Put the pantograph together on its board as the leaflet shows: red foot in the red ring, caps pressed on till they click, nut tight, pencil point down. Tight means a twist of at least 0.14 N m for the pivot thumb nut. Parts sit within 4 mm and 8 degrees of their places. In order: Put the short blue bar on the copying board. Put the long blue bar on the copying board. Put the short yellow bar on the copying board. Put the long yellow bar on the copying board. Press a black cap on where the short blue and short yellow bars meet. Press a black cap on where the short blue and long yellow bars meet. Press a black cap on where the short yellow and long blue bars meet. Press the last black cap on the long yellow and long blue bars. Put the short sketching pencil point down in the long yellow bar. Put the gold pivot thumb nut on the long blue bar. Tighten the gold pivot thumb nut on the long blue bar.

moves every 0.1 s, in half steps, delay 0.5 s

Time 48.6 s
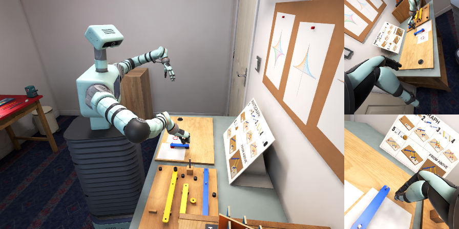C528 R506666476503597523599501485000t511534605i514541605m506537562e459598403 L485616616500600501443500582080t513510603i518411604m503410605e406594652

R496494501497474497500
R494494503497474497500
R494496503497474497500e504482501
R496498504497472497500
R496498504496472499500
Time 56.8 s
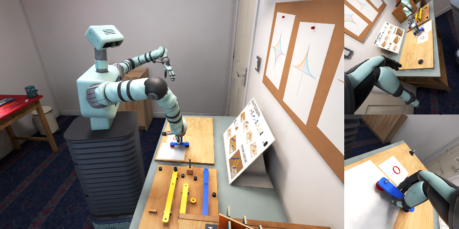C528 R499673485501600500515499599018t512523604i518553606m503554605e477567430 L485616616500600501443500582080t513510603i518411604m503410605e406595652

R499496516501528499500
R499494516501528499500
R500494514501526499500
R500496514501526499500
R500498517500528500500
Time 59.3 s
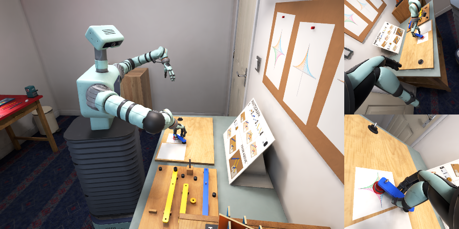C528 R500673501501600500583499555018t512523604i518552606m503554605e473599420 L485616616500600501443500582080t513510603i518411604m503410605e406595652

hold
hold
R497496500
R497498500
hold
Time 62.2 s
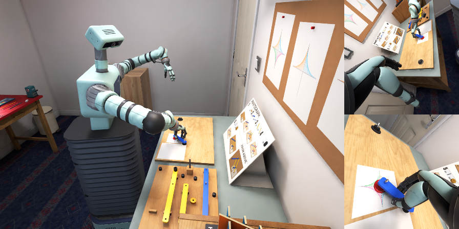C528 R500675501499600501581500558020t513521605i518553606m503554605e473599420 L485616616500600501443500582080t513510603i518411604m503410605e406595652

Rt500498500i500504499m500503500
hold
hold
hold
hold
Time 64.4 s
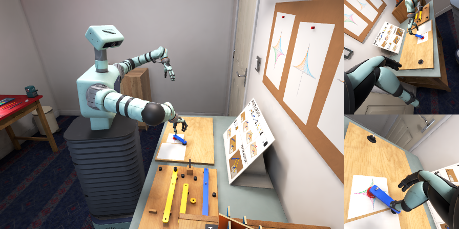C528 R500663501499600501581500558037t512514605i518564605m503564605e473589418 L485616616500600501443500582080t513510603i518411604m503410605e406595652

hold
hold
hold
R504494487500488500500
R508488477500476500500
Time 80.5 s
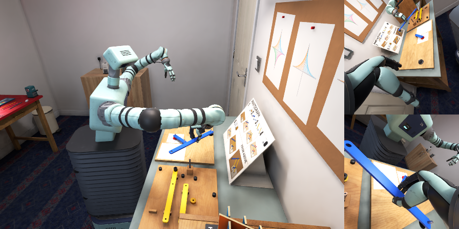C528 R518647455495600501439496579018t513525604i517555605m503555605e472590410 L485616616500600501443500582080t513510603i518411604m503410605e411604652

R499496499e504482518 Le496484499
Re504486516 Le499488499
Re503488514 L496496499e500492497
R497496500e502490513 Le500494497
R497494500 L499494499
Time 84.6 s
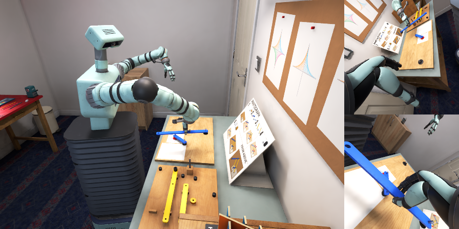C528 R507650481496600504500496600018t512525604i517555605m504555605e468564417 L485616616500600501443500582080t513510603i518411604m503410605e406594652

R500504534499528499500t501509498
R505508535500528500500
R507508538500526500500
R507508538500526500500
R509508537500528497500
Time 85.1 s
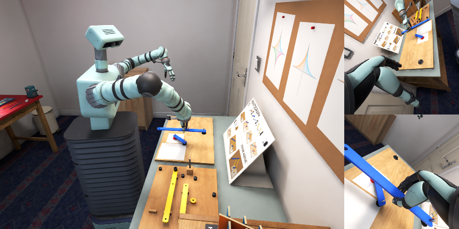C528 R506654492498600505527496596018t511524604i517555605m504555605e471561423 L485616616500600501443500582080t513510603i518411604m503410605e406594652

R512508537500528497500
R513508535500528500500
R513506538500528500500
R516506544501522499500
R517508548501516499500t502509498m499496499
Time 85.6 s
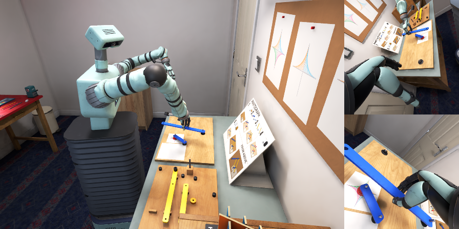C528 R508656503498600505552497586018t512524604i517555605m504555605e476557437 L485616616500600501443499582080t513510603i518411604m503410605e406594652

R523508551500510497500
R526506553499508499500
R527504555500506500500
R529504556501506499500
R527506552501506499500
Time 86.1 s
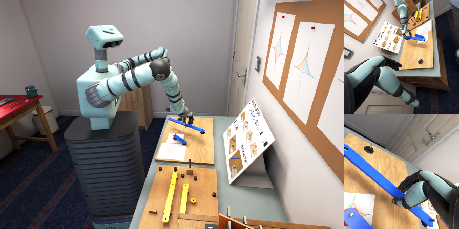C528 R513659515500600505571497571018t512524604i517555605m504555605e479556455 L485616617500600501443500582080t513510603i518411604m503410605e406593652

R524508546501506499500
R517510534501506499500
R509510523501504499500
R503512511
R499512504
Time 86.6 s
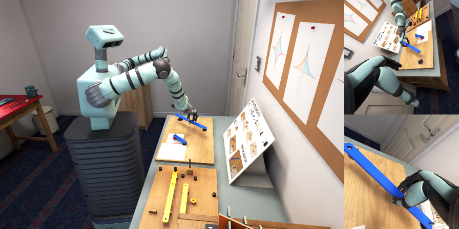C528 R521662530500600504576497565018t513524605i517555605m503554605e480560473 L485616617500600501443500582080t513510603i518411604m503410605e406593652

R499512501
R497512500
R497506500
R499500499
hold
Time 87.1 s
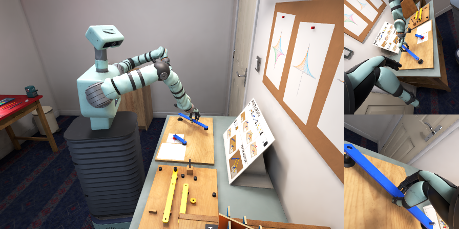C528 R525666538501600505578496563018t513524605i517555605m503554605e479566484 L485616616500600501443500582080t513510603i518411604m503410605e406593652

R497496497500502500500t499509497i501494498m501497499
hold
hold
hold
Rt501510498i499496499
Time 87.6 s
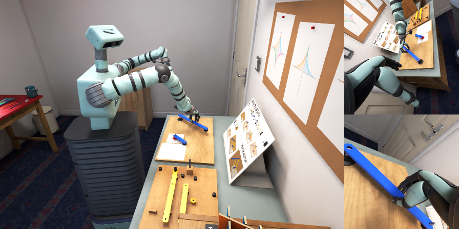C528 R525669538501600505578496563018t513524605i517555605m503554605e479568484 L485616617500600501443500582080t513510603i518411604m503410605e406593652

R500496497
R500496494
hold
hold
hold
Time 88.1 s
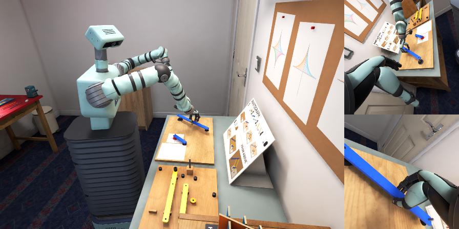C528 R525669538501600505578496562018t512524604i518554605m504555605e479568484 L485616616500600501443500582080t513510603i518411604m503410605e406593652

R499498501500502500500
R499500504500504503500e499508510
R499500504500504503500t502509498
R499500504500504503500
R499498501
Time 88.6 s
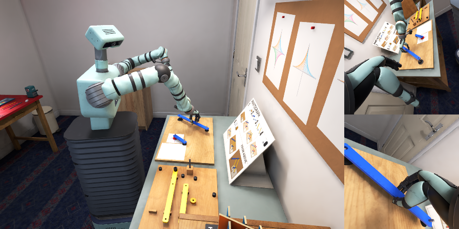C528 R525669538501600505578496562018t512524605i518554605m504555605e479568484 L485616616500600501443500582080t513510603i518411604m503410605e406593652

R497498500
hold
hold
R496496496
R494496494
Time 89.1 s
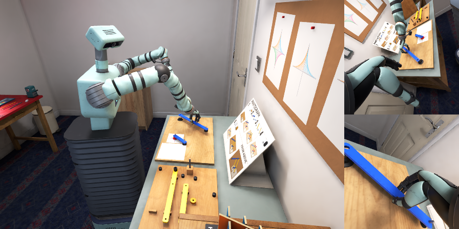C528 R525670540498600505580498559018t513524605i518554605m504555605e478569486 L485616616500600501443500582080t513510603i518411604m503410605e406594652

R496496493e504504490
R496496493
hold
R496498496
hold
R499496499
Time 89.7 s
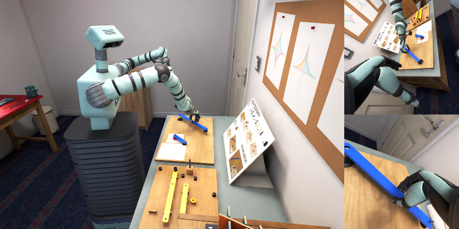C528 R525670539499600505580498559018t513524605i518554605m504555605e478569486 L485616616500600501443500582080t513510603i518411604m503410605e406594652

R499496499
R497498497
R494500497
R496502499e504512496
R497504497
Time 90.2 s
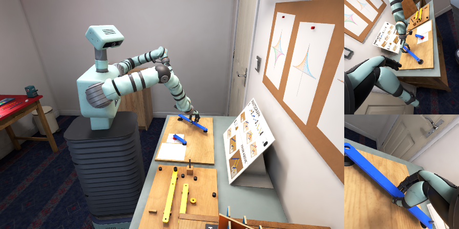C528 R525670539499600505580498559018t513524605i518554605m504555605e479569484 L485616616500600501443500582080t513510603i518411604m503410605e406593652

R499504496
R499504499
R499504499e503514497
R499502499
R499500496
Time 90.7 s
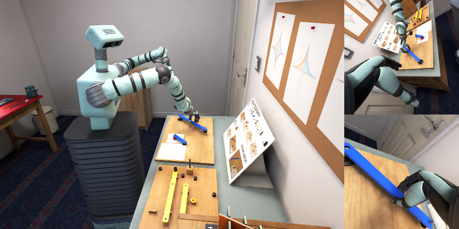C528 R524670539499600505580498559018t513524605i518555605m504555605e479570483 L485616616500600501443500582080t513510603i518411604m503410605e406593652

hold
hold
hold
R499498499
R497500500
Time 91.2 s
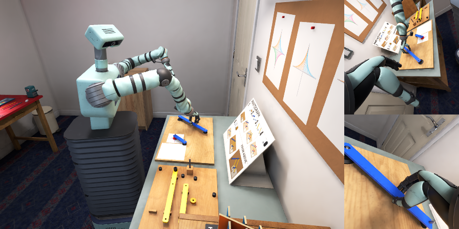C528 R525672539498600505580498559018t513524605i518555605m504555605e480572482 L485616616500600501443500582080t513510603i518411604m503410605e406593652

R497502497
R497502497
R499502499
R500502500e503512500
R501502501500498500500
R501500501500496500500
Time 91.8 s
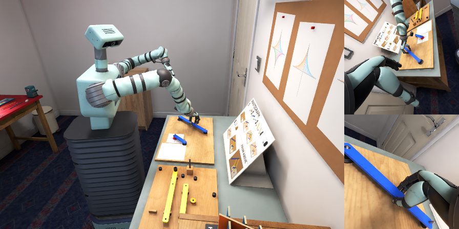C528 R525673539499600505580498559018t513524605i518555605m504555605e480573482 L485616616500600501443500582080t513510603i518411604m503410605e406593652

hold
R499498499
hold
hold
hold
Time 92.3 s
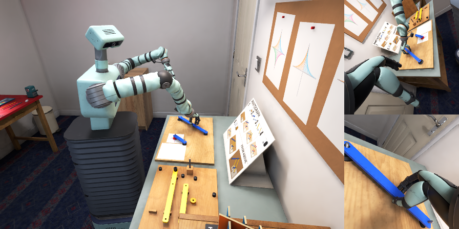C528 R525675539498600504580499560018t513524605i518554605m504555605e481575482 L485616616500600501443500582080t513510603i518411604m503410605e406594652

R499498496
R497500497
hold
R497500497
hold
hold
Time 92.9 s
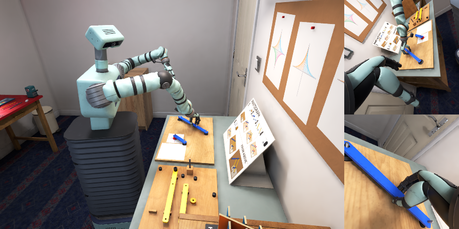C528 R525675539498600504579499561018t513524605i518554605m504555605e481576482 L485616616500600501443500582080t513510603i518411604m503410605e406593652

R497498497
R494498497500502500500
hold
hold
hold
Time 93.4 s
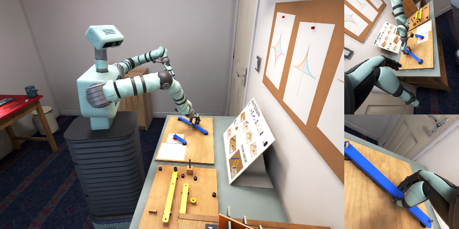C528 R525675539498600504579499561018t513524605i518555605m504555605e481576482 L485616616500600501443500582080t513510603i518411604m503410605e406593652

Rt501505499i500497499m500498499
Rt500499500i500499500m500499500
Ri500501500m500501500
Rt500498500i500502500m500502500
Rt500498500i500502500m500503500
Rt500497500i500503500m500503500
Rt500495500i500505500m500504500
Ri500503500
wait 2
Ri500501500
hold
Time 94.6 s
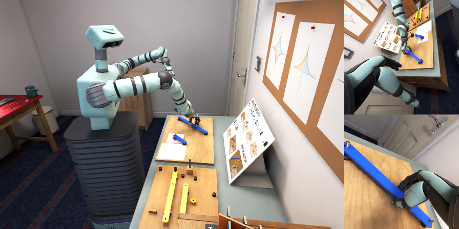C528 R525676539498600504580499560024t512521605i518558605m504558605e481576482 L485616616500600501443500582080t513510603i518411604m503410605e406593652

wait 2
R497484497
R497468497
R499462499
R496462496
R493458482499504499500
R487454465496508499500
R481456442494508500500
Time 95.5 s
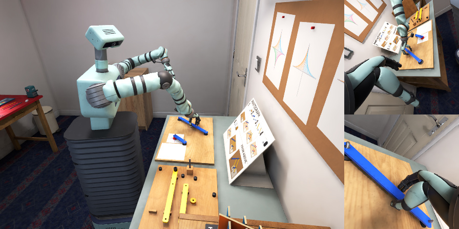C528 R525674539498600504580499560032t512517605i518562605m504561605e481575482 L485616616500600501443500582080t513510603i518411604m503410605e406593652

R477460424494508500500
R475468414497510500500
R475476408497510500500e501478414
R468478407497512500500e499492398
R460478410499514501500e490492393
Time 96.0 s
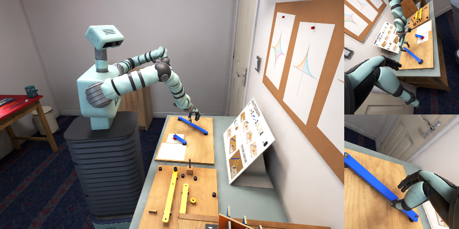C528 R523663534499600503582499557032t512517605i518562605m504561605e479561476 L485616617500600500443500582080t513510603i518411604m503410605e406593652

R454478410499514501500e482498393
R451482407499514501500
R451484401499514501500e465508390
R450486397499514501500e452522377
R449490394499514501500
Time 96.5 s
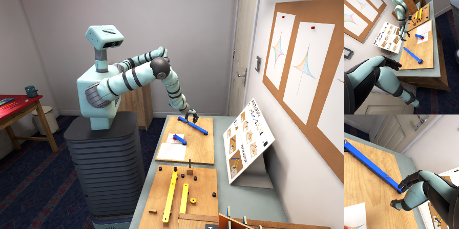C528 R517656513501600500587499550032t512517605i518562605m504561605e479555455 L485616616500600500443500582080t513510603i518411604m503410605e406593652

R454492396500514503500e430520395
R464492400499514501500e420524399
R469496403499514501500
R479498401500514500500e412522427
R491496398500516500500
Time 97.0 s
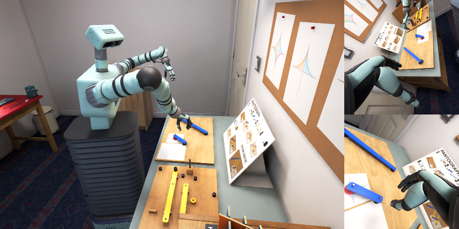C528 R505651487501600500593499538032t512517605i518562605m504561605e470557423 L485616617500600500443500582080t513510603i518411604m503410605e406593652

R493502395499518501500
R495508397499518501500e420518461
R498508394500518500500
R496508390500518500500
R496506390499518499500
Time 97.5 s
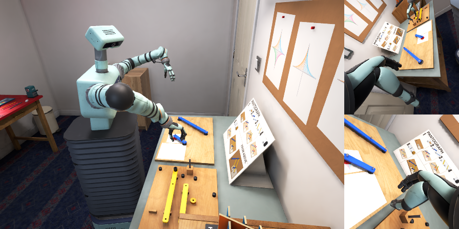C528 R496649460500600500597500525032t512517605i518562605m504561605e447563397 L485616616500600500443500582080t513510603i518411604m503410605e406594652

R496504395499518499500
R501506405499518501500
R505510415499518501500
R512516422499514499500
R516522426499510499500
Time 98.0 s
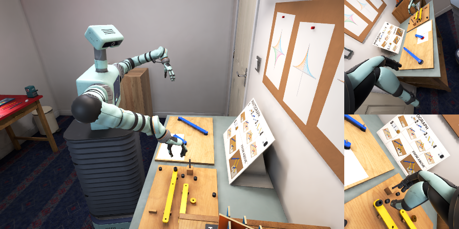C528 R495652430500600501600500508032t512517605i518562605m504561605e424566387 L485616616500600501443500582080t513510603i518411604m503410605e406594652

R516526432500508500500
R514530438500508500500
R509532448497510500500
R507530462499508499500
R505526477499504499500
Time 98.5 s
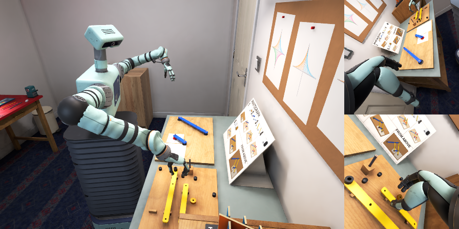C528 R496655404500600500600500493032t512517605i518562605m504561605e417566386 L485616616500600501443500582080t513510603i518411604m503410605e406594652

R503524489
R499524496500502500500
R499524499
R500514500
hold
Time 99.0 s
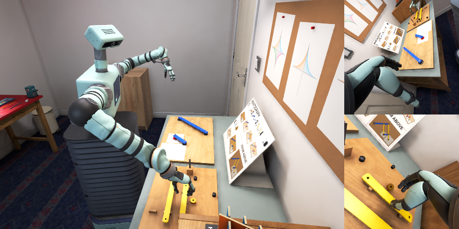C528 R500664389500600500599500485032t512517605i518562605m504561605e424569387 L485616616500600501443500582080t513510603i518411604m503410605e406594652

hold
hold
hold
hold
hold
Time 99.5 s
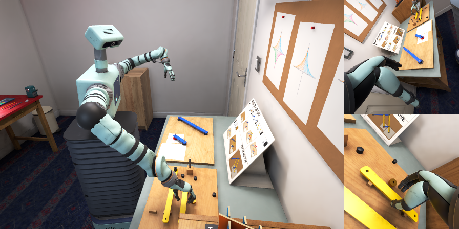C528 R501671387500600500599501484032t512517605i518562605m504561605e429572387 L485616616500600501443499582080t513510603i518411604m503410605e406594652

R499496501
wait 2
R499504501
R499510501
R497512503
R496512501
R497508500
R499506501
R497506503
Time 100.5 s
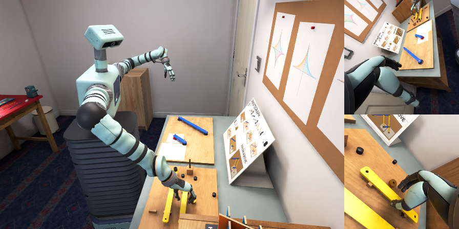C528 R501672388500600500599500484032t512517605i518562605m504561605e429573387 L485616616500600501443500582080t513510603i518411604m503410605e406593652

R499506501
R499502501
hold
hold
R497500500
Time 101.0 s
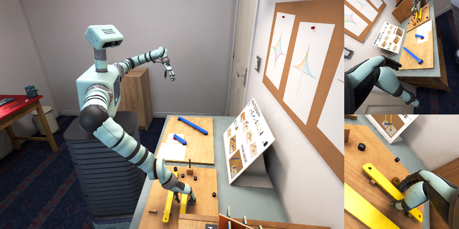C528 R501675388500600500599500484032t512517605i518562605m504561605e430575387 L485616616500600501443500582080t513510603i518411604m503410605e406594652

R499502499
hold
hold
hold
R497494500
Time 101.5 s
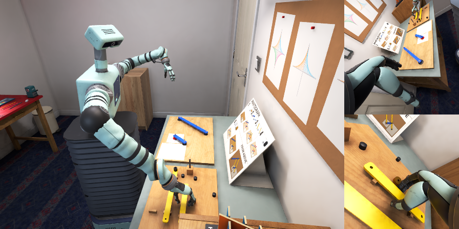C528 R501677388500600500599500484032t512517605i518562605m504561605e431576387 L485616616500600501443500582080t513510603i518411604m503410605e406593652

hold
hold
R497496500
hold
hold
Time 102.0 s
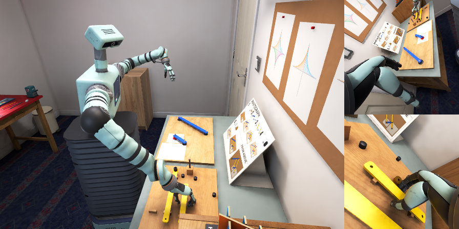C528 R501677388500600500599500484032t512517605i518562605m504561605e431576387 L485616616500600501443499582080t513510603i518411604m503410605e406594652

Rt500504500i500498500m500498500
Rt500506500i500496500m500495500
hold
Rt500505500i500496500m500495500
Rt500505500i500496500m500495500
Rt500502500i500496500m500498500
Rt500499500i500496501m500501500
Rt501505499i500499500m500498500
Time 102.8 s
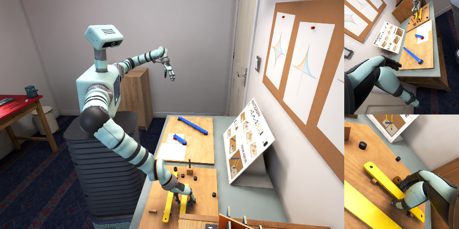C528 R500676388500600500599500484027t512520605i518560605m504559605e431576387 L485616616500600501443499582080t513510603i518411604m503410605e406594652

Rt501510497i500497499m500497499
Rt501513497i500496498m500496499
Rt501511497
R499496501i499494498m500495498
R499486501
